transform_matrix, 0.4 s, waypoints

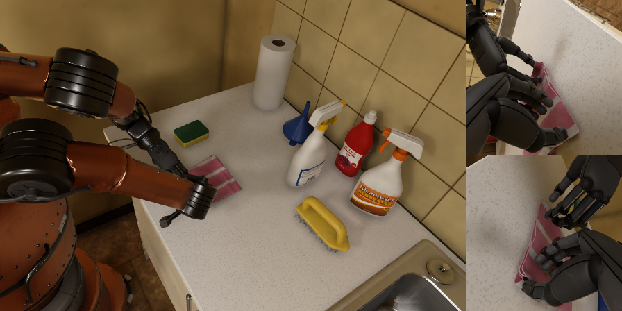R 488 201 20, 20 16 -97, -52 86 3, 24, tips 13 21 104, 18 58 105, 3 58 105, -11 58 102. L 399 262 29, 22 26 -94, -83 56 -4, 29, tips 12 -19 105, 18 -60 105, 3 -60 105, -11 -61 103. Camera 631 -305 768, -9 68 -73, 97 22 8
right matrix: -0.832 -0.516 0.202 0.488 -0.492 0.856 0.159 0.201 -0.255 0.033 -0.966 0.020; gripper: 0.024; thumb: 0.013 0.021 0.104; index: 0.018 0.058 0.105; middle: 0.003 0.058 0.105; ring: -0.011 0.058 0.102
left matrix: -0.511 -0.830 0.224 0.399 -0.790 0.556 0.260 0.262 -0.340 -0.044 -0.939 0.029; gripper: 0.029; thumb: 0.012 -0.019 0.105; index: 0.018 -0.060 0.105; middle: 0.003 -0.060 0.105; ring: -0.011 -0.061 0.103

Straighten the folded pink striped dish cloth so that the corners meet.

right matrix: -0.832 -0.516 0.203 0.493 -0.492 0.856 0.159 0.194 -0.256 0.033 -0.966 0.018; gripper: 0.009; thumb: 0.013 0.029 0.104; index: 0.018 0.050 0.105; middle: 0.003 0.051 0.105; ring: -0.011 0.050 0.102
left thumb: 0.012 -0.018 0.105; ring: -0.010 -0.061 0.103
